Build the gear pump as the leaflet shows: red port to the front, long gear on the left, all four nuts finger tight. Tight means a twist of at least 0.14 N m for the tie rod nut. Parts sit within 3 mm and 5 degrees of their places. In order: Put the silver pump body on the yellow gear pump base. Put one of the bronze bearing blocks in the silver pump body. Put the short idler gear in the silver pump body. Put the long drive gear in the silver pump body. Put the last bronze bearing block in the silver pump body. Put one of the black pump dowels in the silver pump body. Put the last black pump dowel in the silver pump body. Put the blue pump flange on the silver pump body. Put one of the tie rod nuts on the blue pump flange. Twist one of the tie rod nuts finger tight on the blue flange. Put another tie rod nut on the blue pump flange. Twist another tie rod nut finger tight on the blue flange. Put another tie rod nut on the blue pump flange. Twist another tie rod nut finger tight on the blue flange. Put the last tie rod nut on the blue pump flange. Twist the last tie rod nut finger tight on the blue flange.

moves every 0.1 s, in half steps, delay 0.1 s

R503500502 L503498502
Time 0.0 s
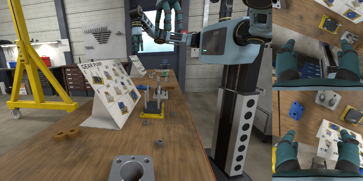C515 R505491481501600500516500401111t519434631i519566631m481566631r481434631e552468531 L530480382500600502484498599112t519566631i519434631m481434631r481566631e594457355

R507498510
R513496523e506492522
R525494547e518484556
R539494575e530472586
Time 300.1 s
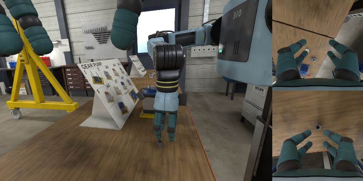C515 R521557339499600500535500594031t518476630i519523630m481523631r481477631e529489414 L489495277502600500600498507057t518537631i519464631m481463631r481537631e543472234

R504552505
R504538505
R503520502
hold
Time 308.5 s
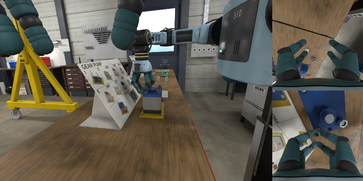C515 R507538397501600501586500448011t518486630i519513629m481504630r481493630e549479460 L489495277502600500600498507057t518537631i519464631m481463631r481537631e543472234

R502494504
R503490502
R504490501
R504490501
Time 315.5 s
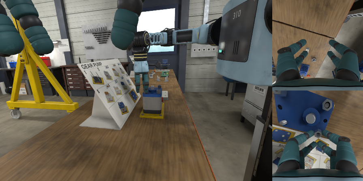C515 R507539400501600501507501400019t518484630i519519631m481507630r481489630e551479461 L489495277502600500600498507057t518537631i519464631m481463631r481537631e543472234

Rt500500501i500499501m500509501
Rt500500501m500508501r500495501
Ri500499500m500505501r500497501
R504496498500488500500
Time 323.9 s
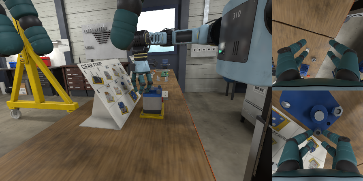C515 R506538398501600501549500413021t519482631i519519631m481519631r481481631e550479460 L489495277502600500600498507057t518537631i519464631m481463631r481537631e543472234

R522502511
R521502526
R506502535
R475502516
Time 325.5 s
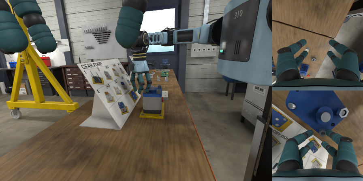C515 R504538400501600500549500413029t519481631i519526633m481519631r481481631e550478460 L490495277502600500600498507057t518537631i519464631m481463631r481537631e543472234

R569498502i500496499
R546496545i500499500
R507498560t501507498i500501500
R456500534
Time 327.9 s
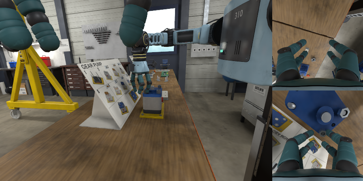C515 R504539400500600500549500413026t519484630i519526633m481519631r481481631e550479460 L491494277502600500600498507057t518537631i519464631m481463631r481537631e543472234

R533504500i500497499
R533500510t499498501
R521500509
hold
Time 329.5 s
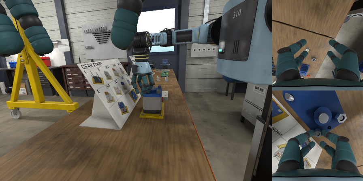C515 R507540398501600501568500427015t518485631i519516631m481514631r481486631e550479460 L489495277503600499600498507057t518537631i519464631m481463631r481537631e543472234

R501502498i500501500m500495500r500505500
Ri500501500m500495500r500505500
Rm500495500r500505500
Rm500495500r500505500
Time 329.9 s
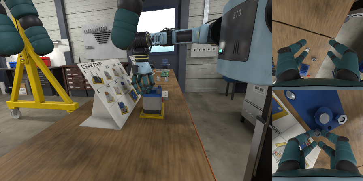C515 R507540397501600501570500429014t518485631i519516631m481509631r481491631e549479460 L489495277502600500600498507057t518537631i519464631m481463631r481537631e543471234

Rt500509496i500487495m500488494r500512494
Rt500518492i500474488m500476485r500524485
R502500501499502502500t500524487i500465479m500469476r500531476
R502500504499512502500t500521489i500470481m500470478r500530478
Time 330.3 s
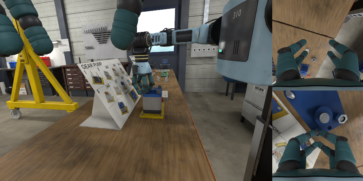C515 R507540397501600501570500429005t518489629i519511629m481504630r481496630e549479460 L489495277502600500600498507057t518537631i519464631m481463631r481537631e543471234

R499506504500524500500
R498506506498534499500m500471479r500529479
R499502504498538499500
R499500504499538502500
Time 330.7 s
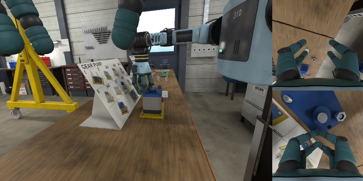C515 R507540398501600501560500420004t518490629i519510629m481504630r481497629e549479460 L489495277502600500600498507057t518537631i519464631m481463631r481537631e543471234

R501502506499538502500m500470478
R501502506500538500500i500471482r500525481
R501502506500536500500
R502500504500526500500m500467476r500521485
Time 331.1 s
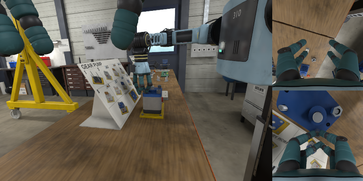C515 R507540399501600500541500409004t518490629i519510629m481507631r481503625e550479461 L489495277502600500600498507057t518537631i519464631m481463631r481537631e543471234

hold
hold
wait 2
R502500501t501511495i500483492m500480489r500512493
R502498501t500501500i500499500m500499500r500501500
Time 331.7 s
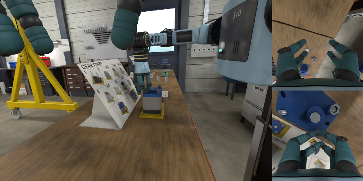C515 R507540399501600500534500406007t517488630i519512630m481509632r481502626e550479461 L489495277502600500600498507057t518537631i519464631m481463631r481537631e543471234

Rt500499500i500502500m500501500r500498501
R502496501t500497500i500503500m500502499r500495501
R503490502t501490500i500509500m500512498r500483503
R503480502t501488500i500512500m500512498r500480504
R505460504t502489501i500511500m500510499r500481504
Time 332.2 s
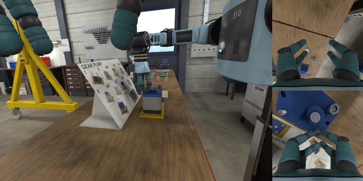C515 R507539399501600500534500406017t517483630i519517631m481514633r481497627e550479461 L489495277502600500600498507057t518537631i519464631m481463631r481537631e543472234

R503444502t501498500i500503500m500505499r500487502
R502444501
R503458500t500503500
R503476500r500498501
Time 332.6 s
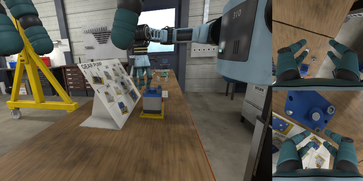C515 R507531399501600500533500406033t518475631i519525631m481524631r481479630e551476461 L489495277502600500600498507057t518537631i519464631m481463631r481537631e543471234

hold
R502496501
hold
hold
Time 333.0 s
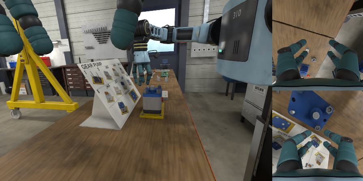C515 R507529399501600500533500406031t518477631i519524631m481524631r481477631e551475461 L489495277502600500600498507057t518537631i519464631m481463631r481537631e543471234

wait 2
R503504500500488500500t500502500i500497500m500496499r500504499
R504508498500476500500t500505499i500492499m500491498r500509498
R504516495500466500500t500501500i500498500m500497499r500503499
R504520495500466500500t500499500i500501500m500501500r500498500
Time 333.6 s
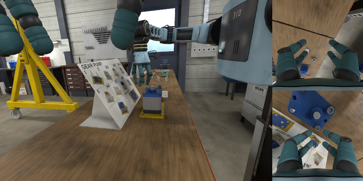C515 R507529399501600500541500409024t518479630i519520630m481519630r481481630e550475461 L489495277502600500600498507057t518537631i519464631m481463631r481537631e543471234

R502526497500476500500m500504501
R503530500500486500500i500503501r500496501e497508498
R503532500e498504499
R503532500e498506499
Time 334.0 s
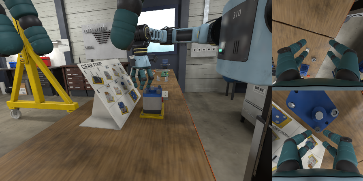C515 R507534398501600501553500415028t518478631i519522631m481522631r481478631e550477460 L489495277502600500600498507057t518537631i519464631m481463631r481537631e543471234

R503528500
R502524501
hold
R503508502
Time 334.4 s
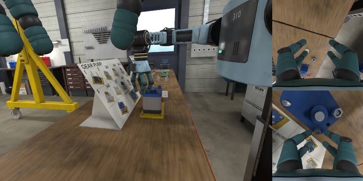C515 R507539398501600501553500415029t518478631i519523631m481522631r481477631e550478460 L489495277502600500600498507057t518537631i519464631m481463631r481537631e543472234

hold
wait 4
R503500500t500504500i500494500m500496500r500505500
R501502498499498502500
Rt500504500m500496500r500505500
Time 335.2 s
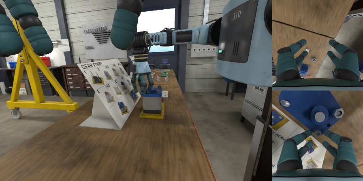C515 R507539398501600501553500415028t518478631i519522631m481522631r481478631e550478460 L489495277502600500600498507057t518537631i519464631m481463631r481537631e543472234

Rt500504500i500494500m500496500r500505500
Rt500504500i500494500m500496500r500505500
Rt500504500m500496500r500505500
Rt500499500i500494500m500496500r500505500
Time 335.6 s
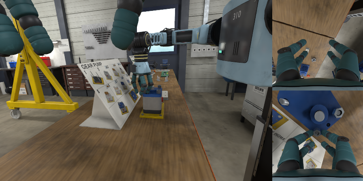C515 R507540398501600500554500416016t518483631i519516631m481517631r481484631e550479460 L489495277502600500600498507057t518537631i519464631m481463631r481537631e543472234

Ri500499500m500496500r500505500
Rm500496500r500505500
Rm500496500r500505500
Rm500496500r500505500
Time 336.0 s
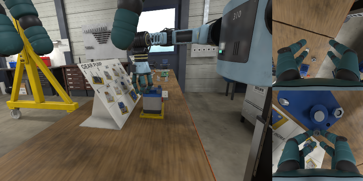C515 R507540398501600500554500416015t518482631i519514632m481513631r481490631e550479460 L489495277502600500600498507057t518537631i519464631m481463631r481537631e543472234

Rm500496500r500505500
Rm500498500
R503500502500502500500t500508497i500485494m500489495r500512494
R500500503500510500500t500517493i500473486m500477486r500523485
R499500504500518500500t500523489i500464477m500468478r500531476
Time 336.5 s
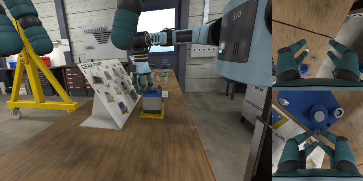C515 R507540398501600500554500416014t518483630i519514631m481509631r481495631e550479460 L489495277502600500600498507057t518537631i519464631m481463631r481537631e543472234

R500500507500526500500i500466478m500470479
R500500507502528501500i500466478m500470479
R500500507502530501500r500529478
R500498507502530501500
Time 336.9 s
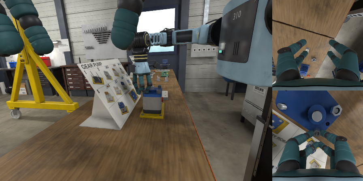C515 R507540398501600500543500410010t518485630i519512631m481507630r481497630e550479460 L489495277502600500600498507057t518537631i519464631m481463631r481537631e543472234

R500498507500530500500
R500498507500528500500
R501498506500520500500
hold
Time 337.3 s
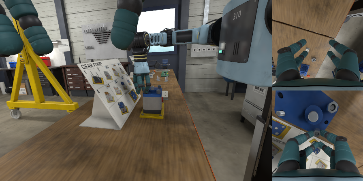C515 R506540399501600500528500404011t517485630i519512631m481507630r481497630e550479460 L489495277502600500600498507057t518537631i519464631m481463631r481537631e543472234

hold
hold
Rt501516493i499473485m500476486r500523485
R503496502t500506498i500490496m500491496r500508496
Rt500499500i500501500m500501500r500499500
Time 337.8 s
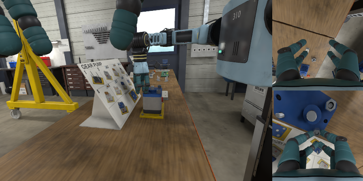C515 R506540399501600500523500403011t517485630i519512631m481507630r481497630e550479461 L489495277502600500600498507057t518537631i519464631m481463631r481537631e543472234

R503494502t500497500i500503500m500503500r500497500
R502488504t500495500i500504500m500505500r500496500
R502478504t501489500i500510499m500513500r500483500
R504460505t501491501m500513501
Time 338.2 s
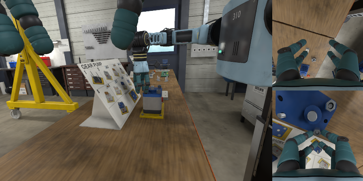C515 R506538399501600500523500403019t517481630i519517631m481511630r481493630e550479460 L489495277502600500600498507057t518537631i519464631m481463631r481537631e543472234

R505446504t502497501i500506500r500486501
R503446502i500502500
R502458501m500503500r500496500
R502476501r500498500
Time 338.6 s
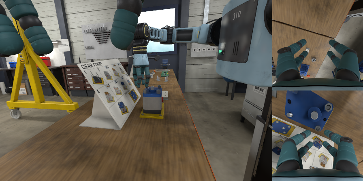C515 R506530399501600500523500403032t519476631i519524631m481522631r481478631e551476461 L489495277502600500600498507057t518537631i519464631m481463631r481537631e543472234

R502488501
hold
hold
hold
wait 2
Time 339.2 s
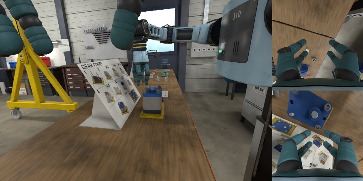C515 R506528399501600501523500403031t519476631i519524631m481524631r481477631e551475461 L489495277502600500600498507057t518537631i519464631m481463631r481537631e543472234

R502486501
R500468500
R499438502
R499414502
R503404502
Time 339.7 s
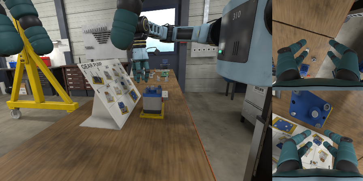C515 R506524399501600501523500403031t519476631i519524631m481524631r481477631e550473460 L489495277502600500600498507057t518537631i519464631m481463631r481537631e543472234

R508412503
R508432503500500500500
R504454501
R502474501
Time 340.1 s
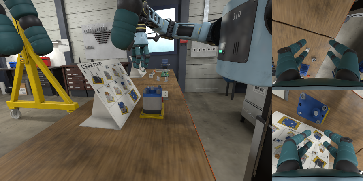C515 R506509400501600500523500403031t519476631i519524631m481524631r481477631e551467460 L489495277502600500600498507057t518537631i519464631m481463631r481537631e543472234

hold
hold
hold
hold
B501494505
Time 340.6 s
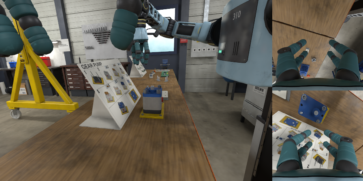C515 R506506400501600500523500403031t519476631i519524631m481524631r481477631e551466459 L489495277502600500600498507057t518537631i519464631m481463631r481537631e543472234

B503484512
B506472522
B508461530
B510452538
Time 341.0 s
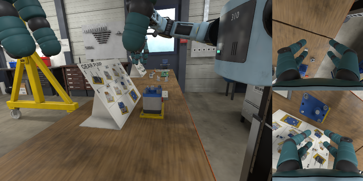C515 R504506401501600501526501403031t519476631i519524631m481524631r481477631e548466464 L492495278502600500599498511057t518537631i519464631m481463631r481537631e547472238

B512444544
B514438548
B515435551
B516434552
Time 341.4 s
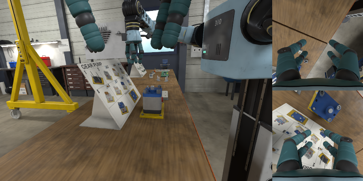C515 R498506413501600501538500407031t519476631i519524631m481524631r481477631e533466479 L501495290502600500597498523057t518537631i519464631m481463631r481537631e560472255

B516434552
B515436550
B513442546
B511449540
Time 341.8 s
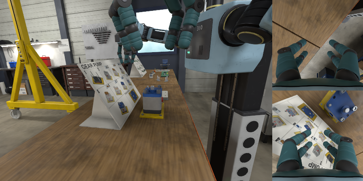C515 R488506425501600501551500414031t519476631i519524631m481524631r481477631e513466495 L509495304502600500593498537057t518537631i519464631m481463631r481537631e573472278

B509457533
B507467526
B504479517
B502491508
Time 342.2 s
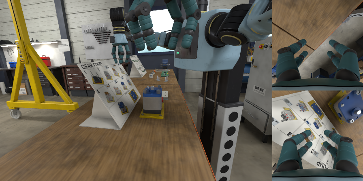C515 R481506433501600500559500420031t519476631i519524631m481524631r481477631e499466504 L514495314502600500589498546057t518537631i519464631m481463631r481537631e581472295

hold
hold
hold
hold
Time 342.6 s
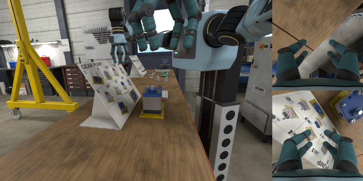C515 R480506432501600501561500420031t519476631i519524631m481524631r481477631e496466505 L515495314502600501588498547057t518537631i519464631m481463631r481537631e581472297

hold
hold
hold
hold
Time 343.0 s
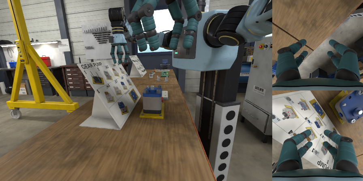C515 R480506433501600501561500420031t519476631i519524631m481524631r481477631e497466505 L514495314502600500588498547057t518537631i519464631m481463631r481537631e581472297

R502484501
R498468506500498500500
R490450520498490499500
R482444534497476498500
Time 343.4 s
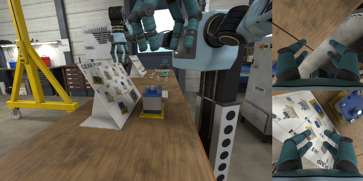C515 R480504433501600501561500421031t519476631i519524631m481524631r481477631e497465505 L515495314502600501588498547057t518537631i519464631m481463631r481537631e581472297

R471448548492454497500
R461460558491434496500e518498536
R452472569488420496500e521498541
R447482580487414497500
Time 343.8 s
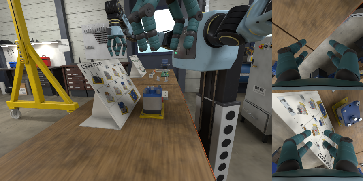C515 R475495439503600498577496436031t519476631i519524631m481524631r481477631e499464509 L515495314502600501588498547057t518537631i519464631m481463631r481537631e581472297

R444488583486414499500
R443494585484414501500
R443498582483414502500
R444504580482414504500
